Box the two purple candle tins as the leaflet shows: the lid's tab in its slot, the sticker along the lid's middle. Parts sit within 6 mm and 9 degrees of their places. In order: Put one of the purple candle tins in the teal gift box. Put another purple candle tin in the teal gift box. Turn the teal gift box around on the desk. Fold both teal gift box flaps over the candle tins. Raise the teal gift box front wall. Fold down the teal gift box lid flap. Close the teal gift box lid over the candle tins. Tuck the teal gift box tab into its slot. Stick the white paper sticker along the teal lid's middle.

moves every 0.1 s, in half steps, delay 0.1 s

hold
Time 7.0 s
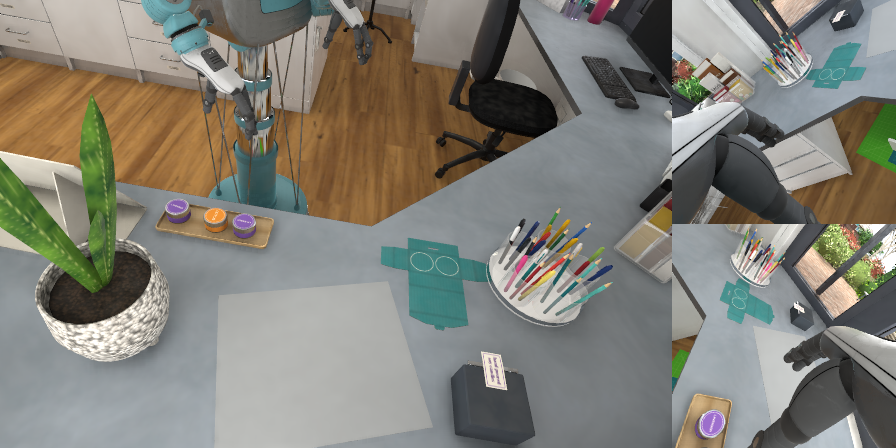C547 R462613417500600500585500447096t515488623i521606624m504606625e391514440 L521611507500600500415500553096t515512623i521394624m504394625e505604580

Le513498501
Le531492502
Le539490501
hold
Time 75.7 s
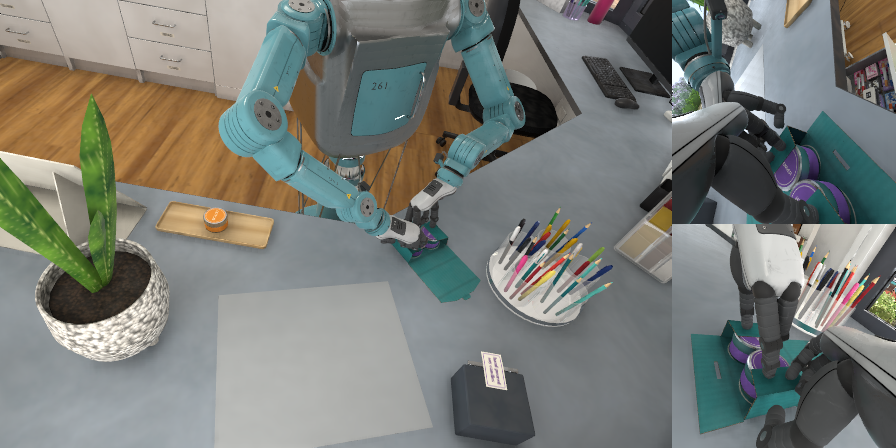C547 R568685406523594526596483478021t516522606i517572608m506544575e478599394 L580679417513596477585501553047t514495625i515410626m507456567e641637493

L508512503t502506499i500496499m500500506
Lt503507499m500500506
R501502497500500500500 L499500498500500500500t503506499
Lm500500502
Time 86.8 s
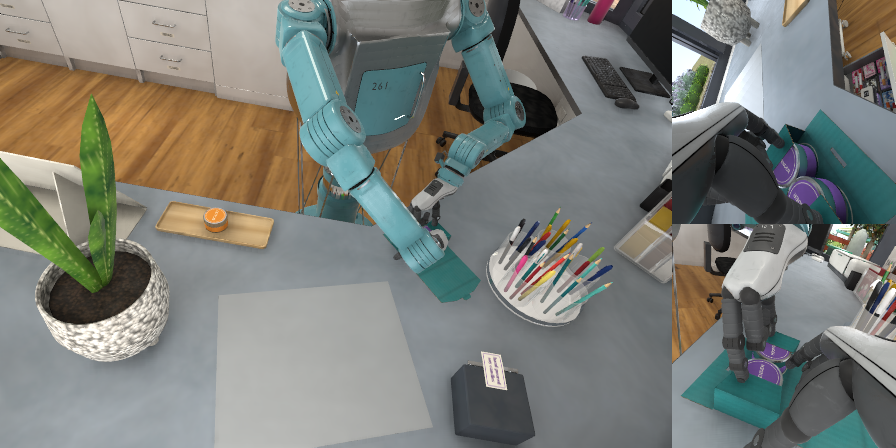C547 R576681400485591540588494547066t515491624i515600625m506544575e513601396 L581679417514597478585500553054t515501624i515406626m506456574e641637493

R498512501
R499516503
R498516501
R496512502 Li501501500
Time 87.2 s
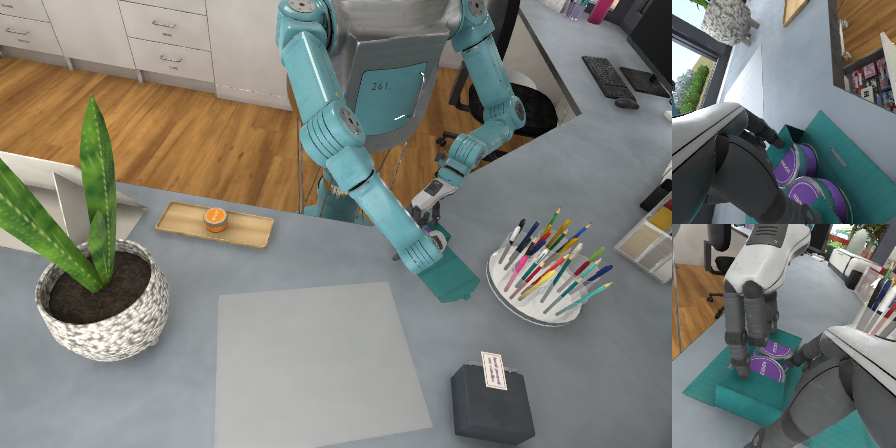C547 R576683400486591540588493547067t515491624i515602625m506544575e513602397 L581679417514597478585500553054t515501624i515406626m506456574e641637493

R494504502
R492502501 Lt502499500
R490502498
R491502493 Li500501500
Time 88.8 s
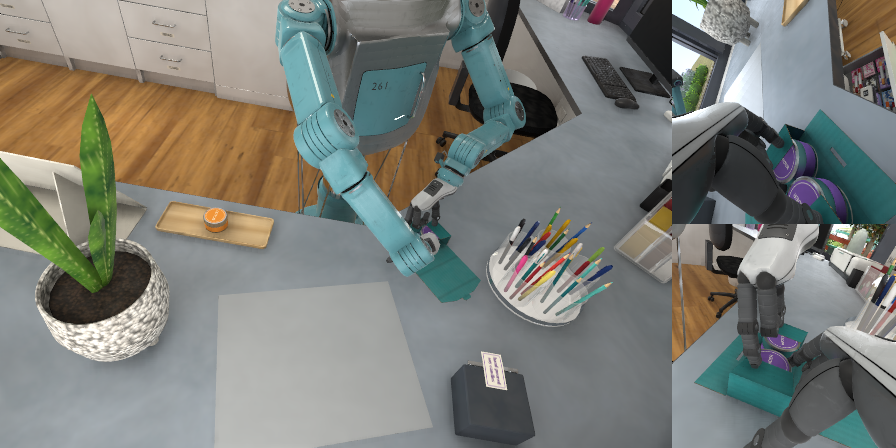C547 R572684400486591540588493547067t515491624i515603625m506544575e511602396 L581679417514596478585500553054t515501625i515406625m506456574e641637493

R515502509
R511500506
R509500505i500501500
R507502506
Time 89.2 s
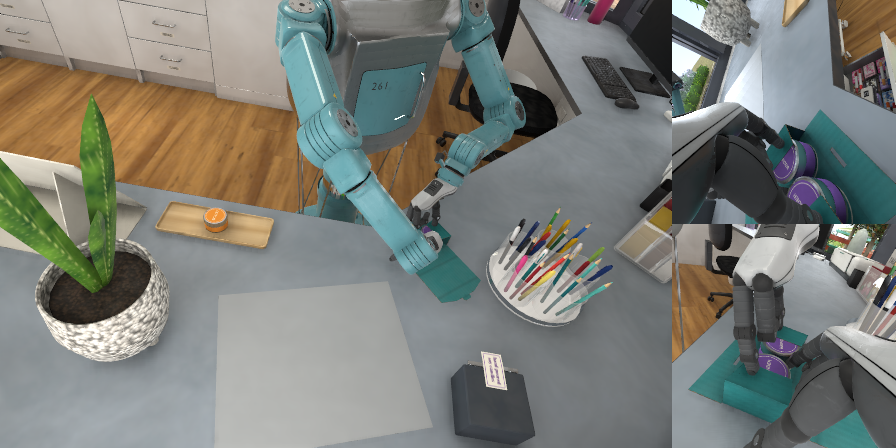C547 R574685402485591540588494547066t515491624i516600625m506544575e512602397 L581679417514596478585500553054t515501624i515406625m506456574e641637493

R506502504i500503499 Li500501500
hold
Ri500504499
hold
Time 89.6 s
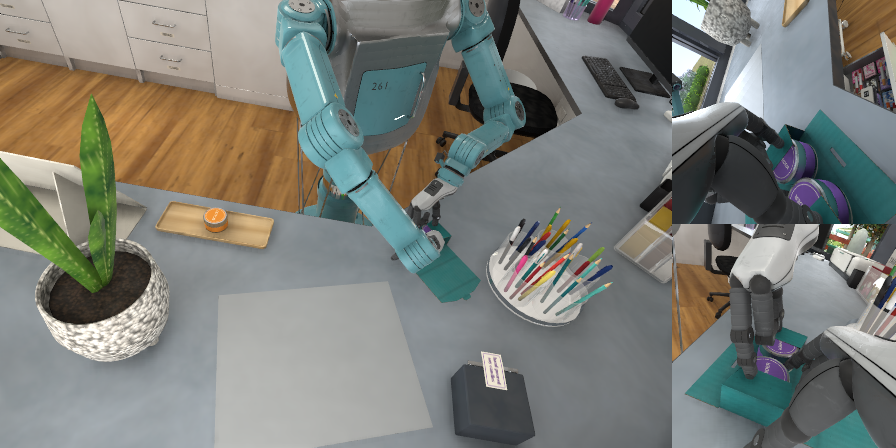C547 R575685402486591540588493547065t515491624i515600626m506544575e513602397 L581679417514597478585500553055t515501624i515406625m506456574e641637494

Ri500505499 L503514501
L503516501i501501501
Ri501504499 L504518500t501496501
L504520500
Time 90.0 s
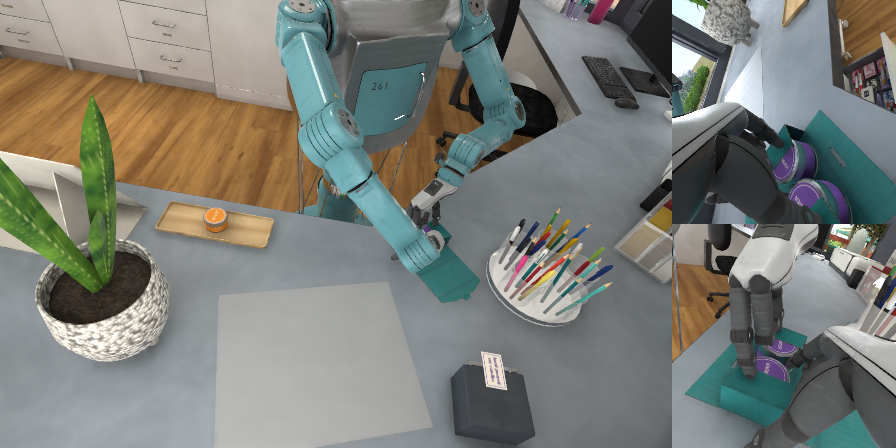C547 R575685402486591540588494547066t515491624i514602625m506544575e513602397 L581679417514596477585500553056t515502624i515406626m506456574e641637494

L504522500i501501500
Lt502495501
Lt502494501
hold
Lt502493501
hold
Ri502502499 Lt502492501
Rt500503500i501498500
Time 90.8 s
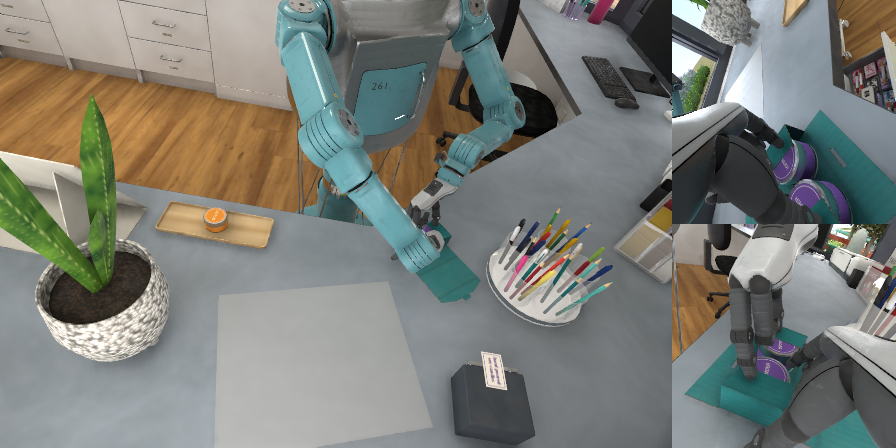C547 R575685402486591540588494547067t515491624i515602625m506544575e513602397 L581679417514596477585500553056t515503624i515406625m506456574e641637494

R501496493t500506500i501494500 Li502501500
R499490483i500492501 Lt503492501
R497476468i500496501
R491466463499504498500t500506501i500492501m500500499 Lt503491501
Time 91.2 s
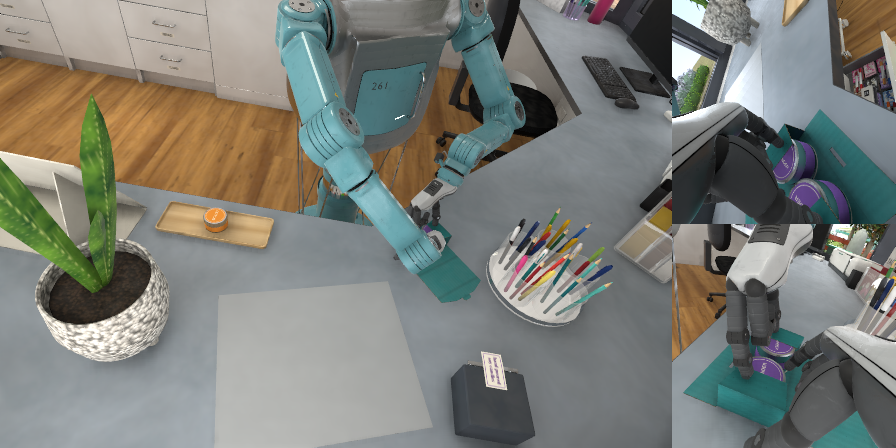C547 R575683400486591540588493547058t516497624i515596625m506544575e513602397 L581679417514596478585500553056t515502624i515405625m506456574e641637494

R474472470496520491500t500502500i500499500 Lt502491501
R459484485494534485500
R452492494492542482500
R456496499491544480500 Lt502491501i501503501
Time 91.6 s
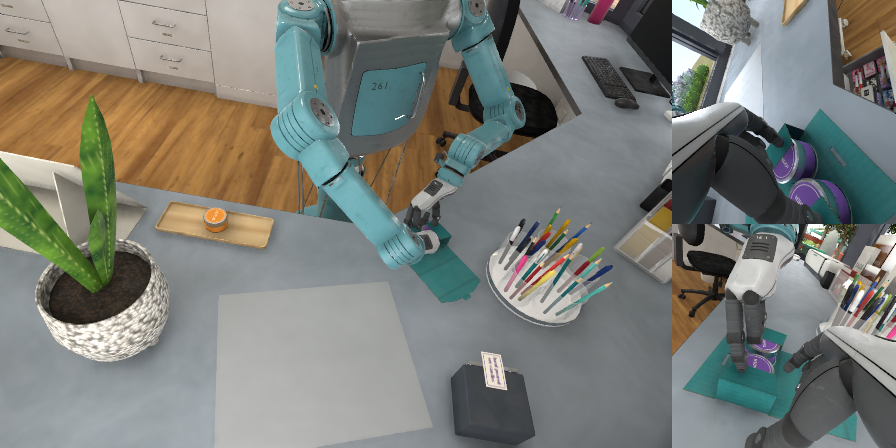C547 R569678395499593538594488532054t516500624i515594625m506544574e501596393 L581679417514596478585500553056t515502624i515405625m506456574e641637493

R460500502491546480500
R460502504493546479500
R465502509494546481500
R473502514497546482500
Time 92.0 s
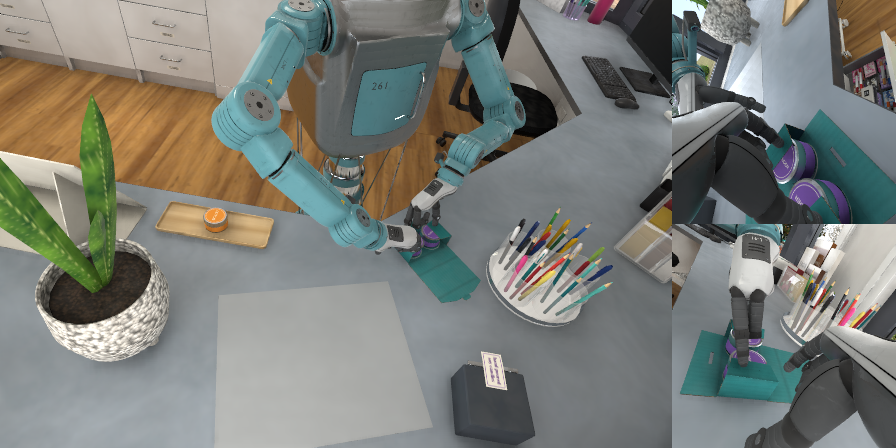C547 R562677396524593528597475500055t516499624i515594625m506544574e475596394 L581679417514596478585500553055t515501624i515405625m506456574e641637494

R483500520499546483500 Lt502490501
R488500523502546484500
R492502527504546485500
R495502528504546485500e445576569
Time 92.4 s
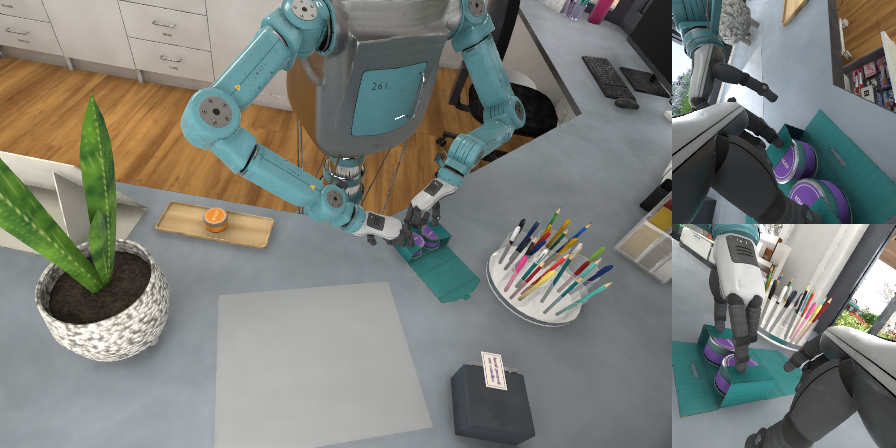C547 R559677400543589516587464468055t516499624i515594625m506544574e457606404 L581679417514596478585500553055t515501624i515405625m506456574e641637494

R497500529504548485500 Lt503490501
R500498530504548485500
R504504535503548486500 Li502503501
R509512535500548489500
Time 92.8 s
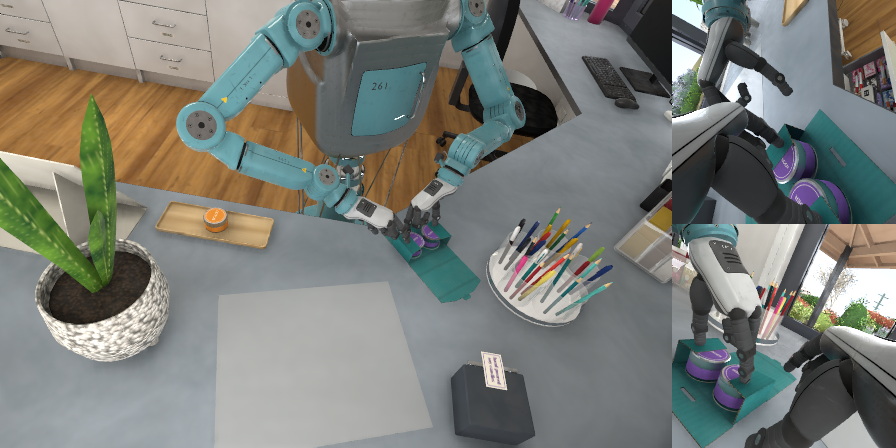C547 R558676406555584502567457439055t516499624i515594625m506544574e448620418 L581679417514596478585500553055t515501624i515405625m506456574e641637494

R515522539494548496500
R521530539491546499500 Li501504501
R518528532490536502500
R513522521493524503500
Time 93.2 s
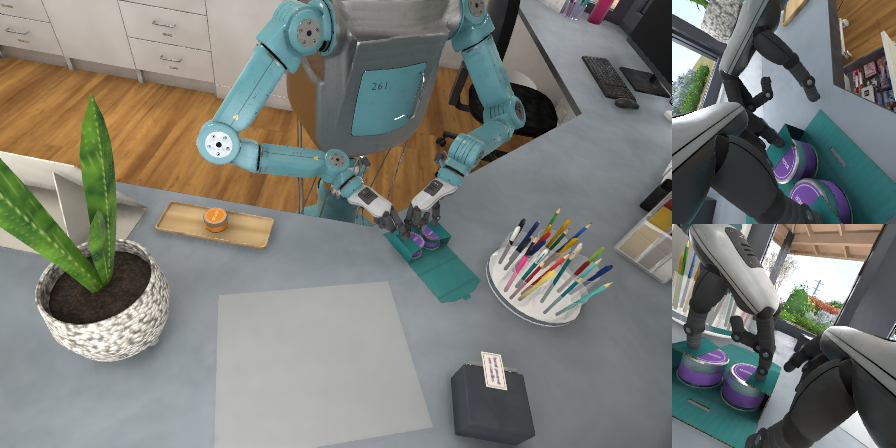C547 R561681414555581480542452423055t516499624i515594625m506544574e452638431 L581679417514596477585500553054t515500624i515406626m506456574e641637494

R509512511497512503500
hold
Lt503492501
R501502497500500500500
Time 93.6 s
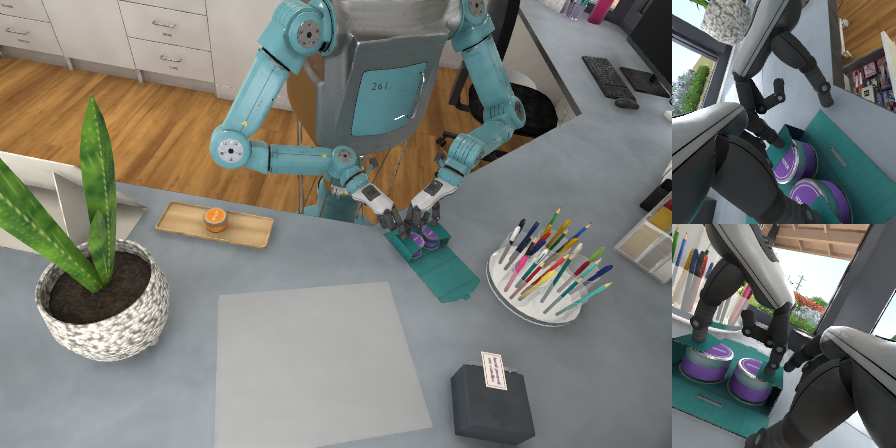C547 R562682416551581473536451421055t516499624i515594625m506544574e457644437 L581679417514596477585500553054t515500624i515406626m506456574e641637494

Li501503500
hold
R500506496
R501508493
R501510493
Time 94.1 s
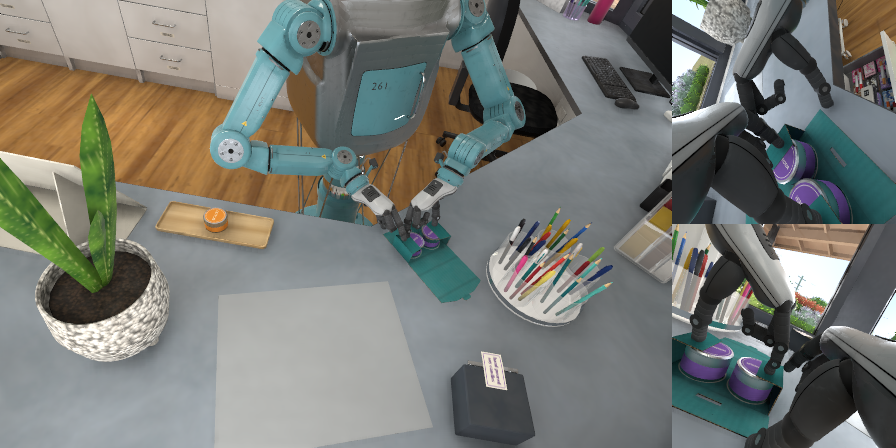C547 R562683415551581473536451421055t516499624i515594625m506544574e457644437 L581679417514596478585500553054t515500624i515406625m506456574e641637493

R502510495 Lt503493501
R504510494t499500500
R506508489t499499500
R507506486t498499500
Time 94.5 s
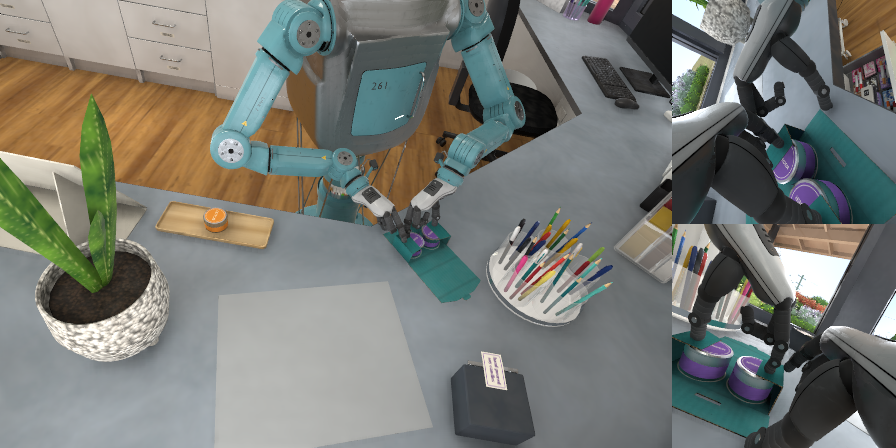C547 R563683415551582474536451421054t516500624i515594625m506544574e457644436 L581679417514596477585500553054t515500624i515406625m506456574e641637493

R507504486
R509504485t497499500
R509504485
hold
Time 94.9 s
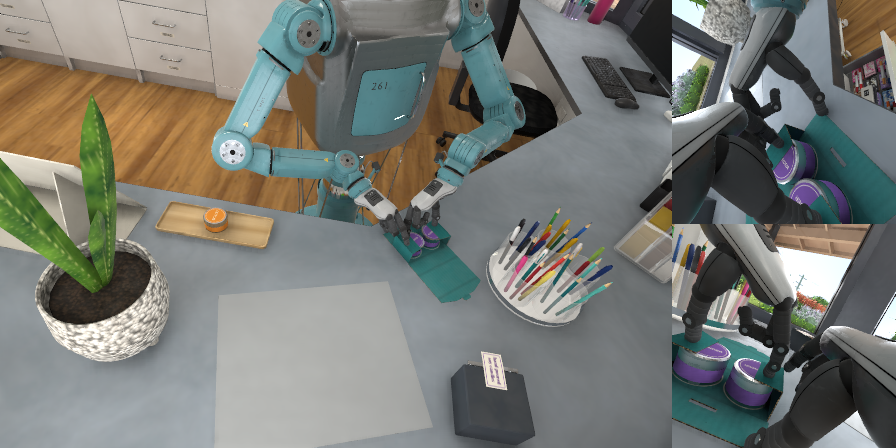C547 R564683412551582474537451421055t516499624i515594625m506544574e459644435 L581679417514596478585500553054t515500624i515406625m506456574e641637493

Lt503494501
Rt497501500
hold
R502506495
R503506492t497502500
R502504490
Li502503501
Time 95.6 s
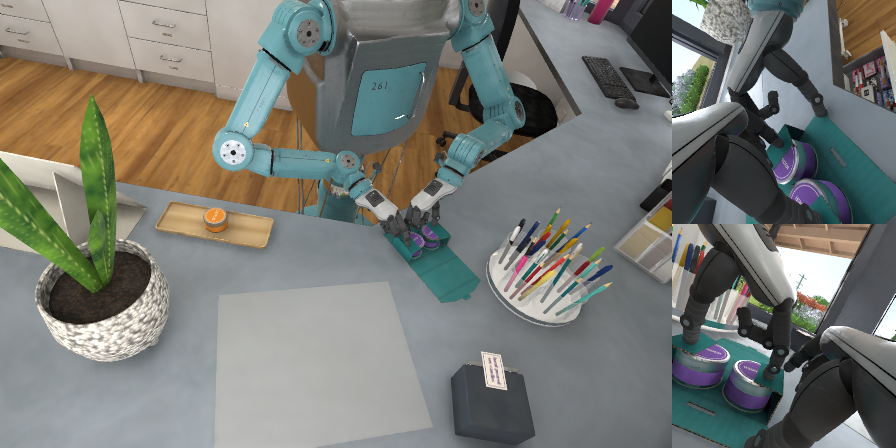C547 R565683412551582474537452420057t515497624i515594625m506544574e459645435 L581679417514596477585500553054t515500625i515406625m506456574e641637493

Rt497504501
hold
R501506493t497505501 Lt503495500
Rt497506500
hold
Rt497506500
R501502493t497507500
R501500493
R502496495t496508501 Lt503495501
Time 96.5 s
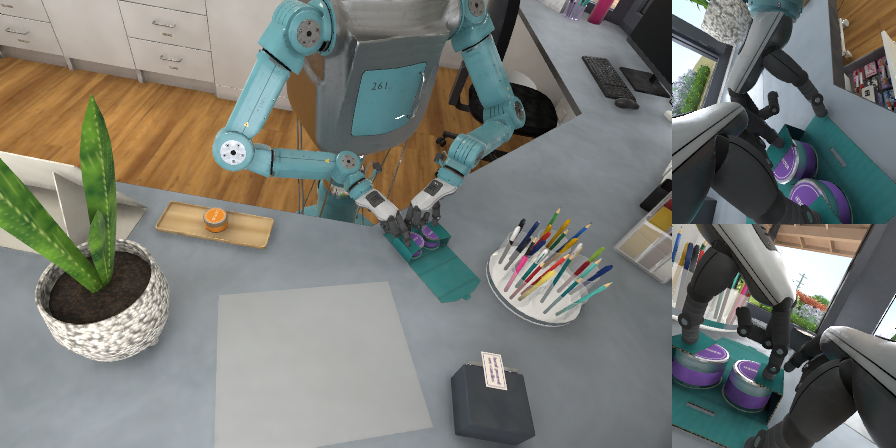C547 R565683412551582474537452420057t516497624i515594625m506544574e459644435 L581679417514596477585500553054t515501624i515406625m506456574e641637494

R502490495
R503486492
R502484490t498508501
R503482488
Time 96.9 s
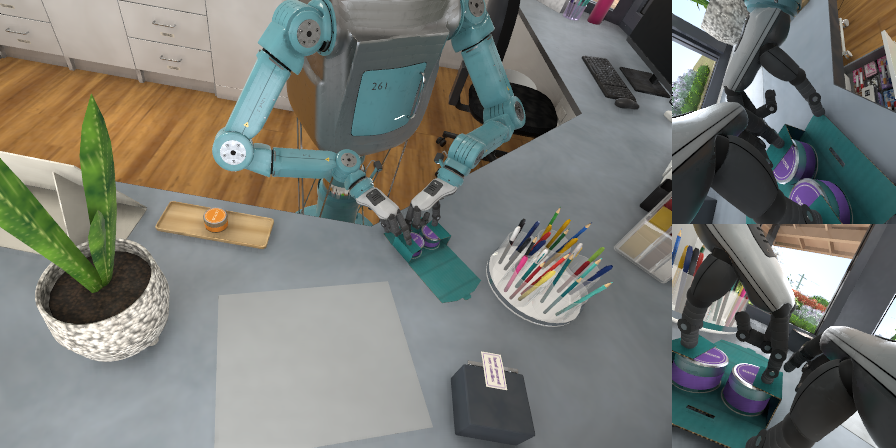C547 R565682412551582474536452420056t514498624i515594625m506544574e459644435 L581679417514596477585500553054t515501624i515406625m506456574e641637494

R507480486t498509501
R510480483
R509484481t498510501
R510486478t499510501 Lt503495502
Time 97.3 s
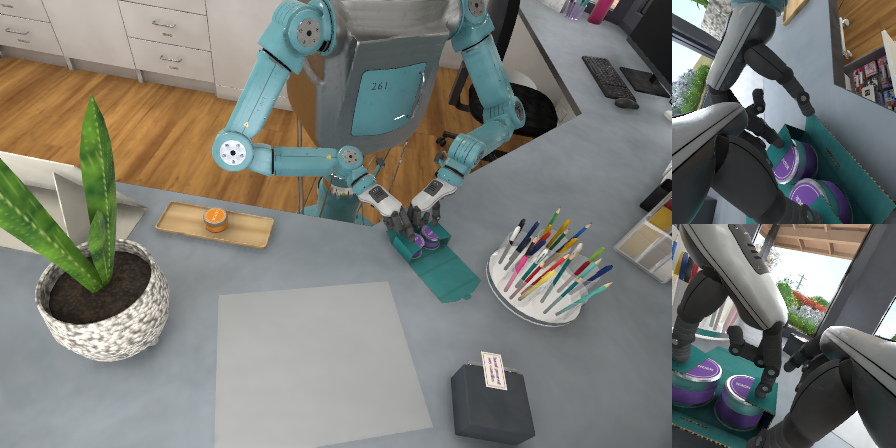C547 R566678410551582474537452420056t514498624i515594625m506544574e460644433 L581679417514596477585500553054t515501624i515406625m506456574e641637493

R510490478
R510494478
R510496478
R509498481 Lt503495500
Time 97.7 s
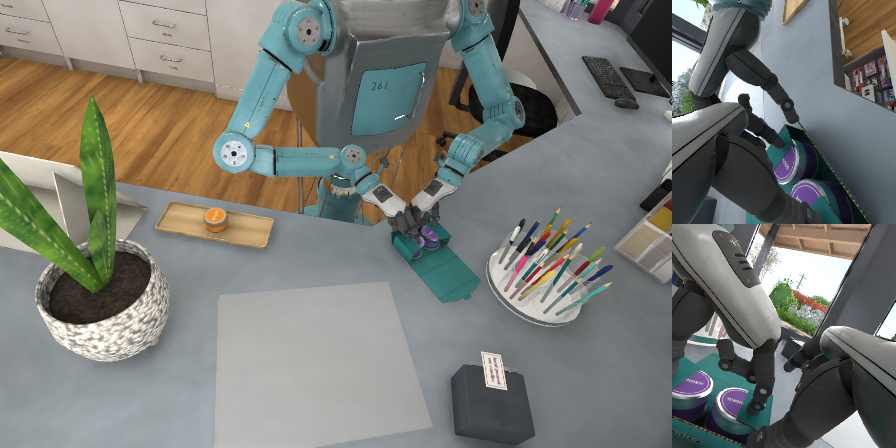C547 R568675407551582474537452420051t515503625i515594625m506544574e461643431 L581679417515596478585500553054t515500625i515406626m506456574e641637493

R507500486t498502499
R505500491t499500499e505496491
hold
Rt500501500
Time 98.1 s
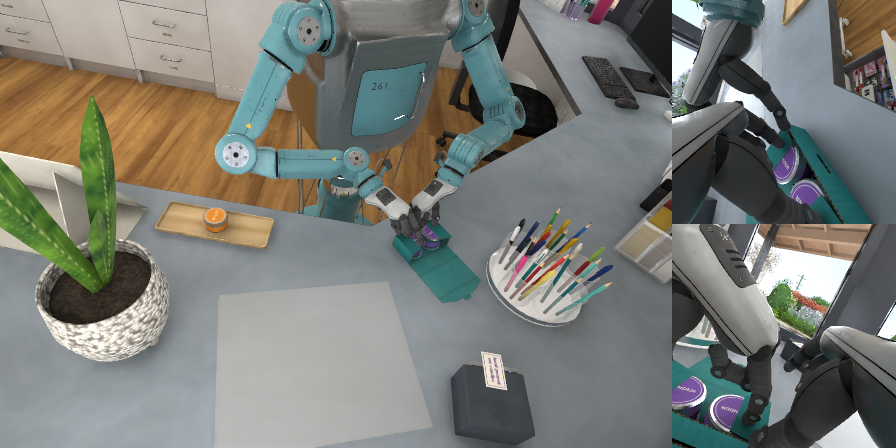C547 R569674405551582474536451421050t514504625i515594625m506544574e462643429 L581679417514596477585500553054t515500625i515406626m506456574e641637493

Rt500501500
R500500496t501503500i500497500
R494492492504498498500t501502500i500491493 Li501502500
R492484482509496501500i500488487
R505490450515494509500t500501500i501488483
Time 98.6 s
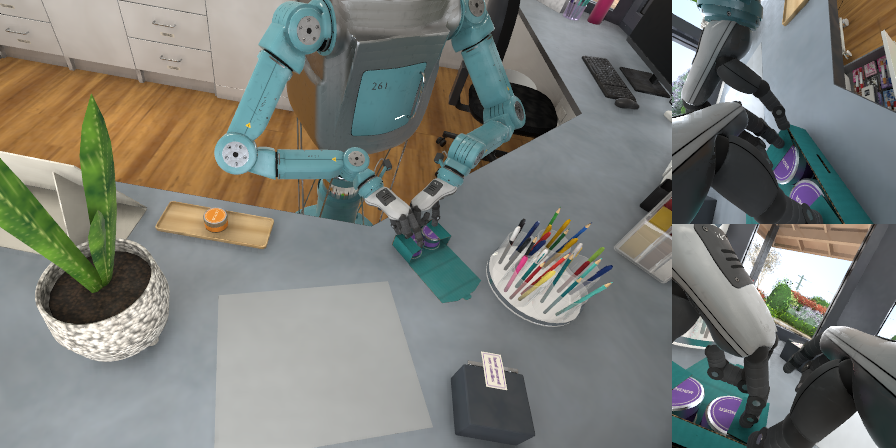C547 R569673404552582474536452420049t515503624i515589624m506544574e462642428 L581679417514596477585500553054t515500624i515406625m506456574e641637493

R523498421520490517500i501490489
R535508404523488523500i501490495e546450419 Lt503496501
R545514402522488526500i501491499 Li502502501
R563518412521490528500i501488500 Lt503496500
